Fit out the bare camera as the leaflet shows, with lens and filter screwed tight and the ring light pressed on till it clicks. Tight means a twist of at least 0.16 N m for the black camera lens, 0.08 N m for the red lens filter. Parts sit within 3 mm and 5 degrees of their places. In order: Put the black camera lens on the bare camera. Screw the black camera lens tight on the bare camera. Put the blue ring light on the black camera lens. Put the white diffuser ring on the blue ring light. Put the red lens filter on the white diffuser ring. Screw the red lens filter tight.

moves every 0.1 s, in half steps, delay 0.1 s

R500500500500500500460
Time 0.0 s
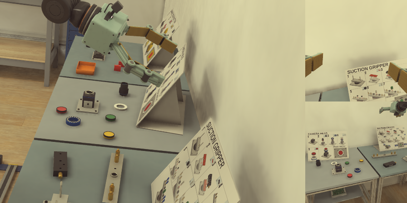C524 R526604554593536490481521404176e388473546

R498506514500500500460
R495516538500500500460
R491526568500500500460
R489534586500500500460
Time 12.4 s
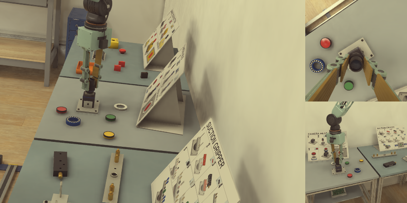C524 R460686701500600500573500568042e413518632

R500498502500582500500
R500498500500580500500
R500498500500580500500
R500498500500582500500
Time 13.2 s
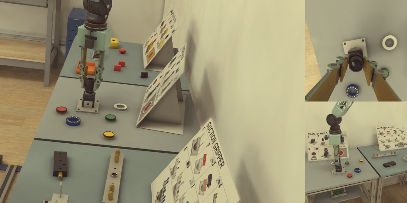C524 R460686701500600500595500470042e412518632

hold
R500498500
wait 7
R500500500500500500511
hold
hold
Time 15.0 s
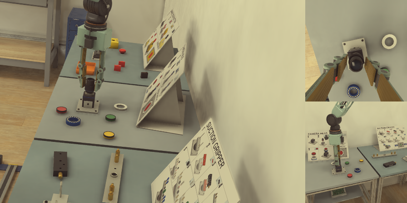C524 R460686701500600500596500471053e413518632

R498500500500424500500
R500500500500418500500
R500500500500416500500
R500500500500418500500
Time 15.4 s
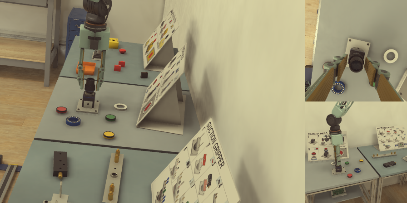C524 R460686701500600500596500527053e412518632

R500500500500418500500
R500500500500418500500
R500500500500418500500
R500500500500418500500
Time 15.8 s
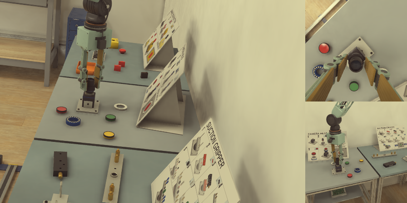C524 R460686701500600500562500578053e412518632

R500500500500418500500
R500500500500418500500
R500500500500418500500
R500500500500418500500
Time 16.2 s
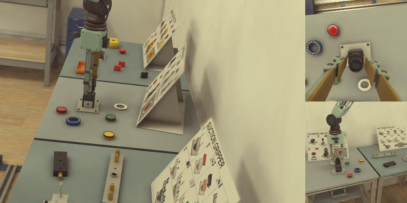C524 R460686701500600500505500600053e412518632

R500500500500418500500
R500500500500418500500
R500500500500418500500
R500500500500418500500
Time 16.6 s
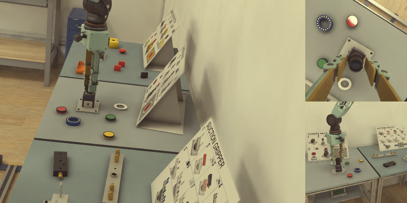C524 R460686701500600500445500584053e412518632

R500500500500418500500
R500500500500420500500
R500500500500420500500
R500500500500420500500
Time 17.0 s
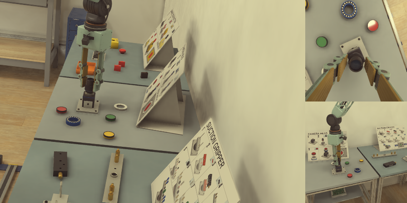C524 R460686701500600500404500529053e413518632

R500500500500420500500
R500500500500422500500
R500500500500422500500
R500500500500422500500
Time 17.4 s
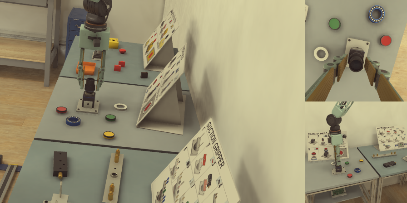C524 R460686701500600500403500477053e413518632

R500500500500420500500
R500500500500420500500
R500500500500422500500
R500500500500422500500
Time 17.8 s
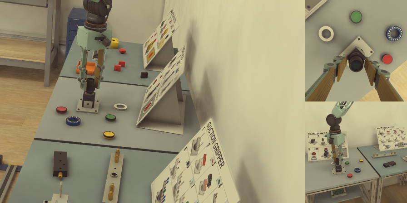C524 R460686701500600500439500421053e413518632

R500500500500420500500
R500500500500420500500
R500500500500422500500
R500500500502422500500
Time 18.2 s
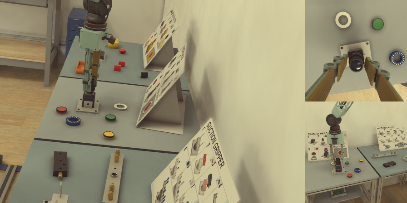C524 R460686701500600500487500401053e413518632

R500500500502422500500
R500500500500420500500
R500500500500420500500
R500500500500440500500
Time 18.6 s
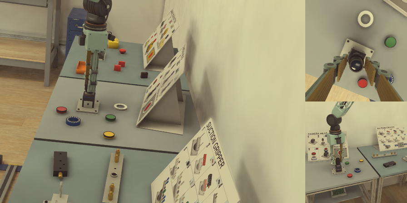C524 R460686701500600500552500415053e413518632

R500500500500472500500
R500500500
hold
hold
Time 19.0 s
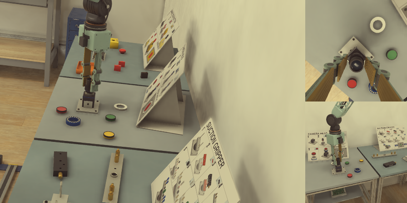C524 R460686701500600500563500422053e413518632

R500500500500500500460
R500500500500500500460
R500500500500500500460
R500500500500500500460
R500500500500500500490
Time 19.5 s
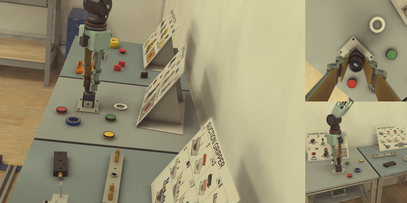C524 R460686701500600500563500422042e413518632

R500500500500500500490
R500500500500518500490
R500500500500550500500
R500500500500572500500
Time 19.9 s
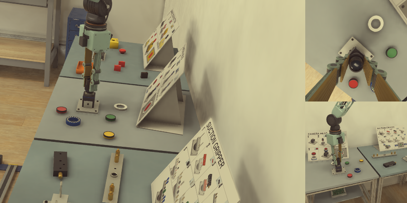C524 R460686701500600500548500412042e413518632

R500500502500580500500
R500500502500580500500
R500500502500578500500
R500500500500578500500
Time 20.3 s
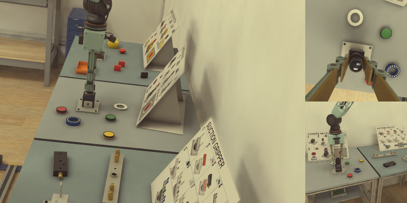C524 R460686701500600500490500400042e413518632

R500500500500580500500
R500500502500580500500
R500500502500578500500
R500500502500578500500
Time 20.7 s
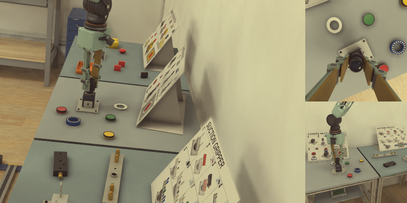C524 R460686701500600500436500424042e413518632

R500500502500580500500
R500500502500580500500
R500500502500580500500
R500500502500580500500
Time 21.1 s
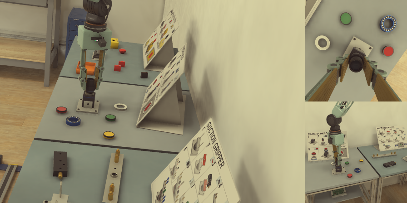C524 R460686701500600500403500474042e412518632

R500500502500578500500
R500500502500578500500
R500500502500580500500
R500500502500580500500
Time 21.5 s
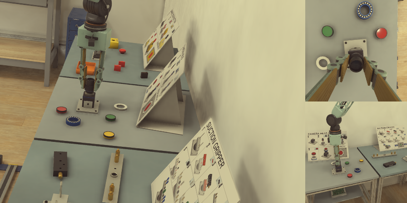C524 R460686701500600500406500533042e412518632

R500500502500578500500
R500500502500578500500
R500500502500580500500
R500500502500580500500
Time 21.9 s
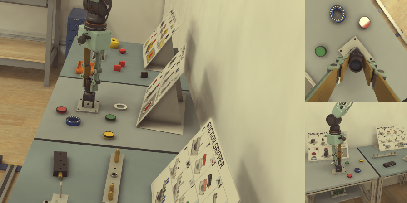C524 R460686701500600500448500585042e413518632

R500500502500582500500
R500500502500582500500
R500500502500582500500
R500500500500582500500
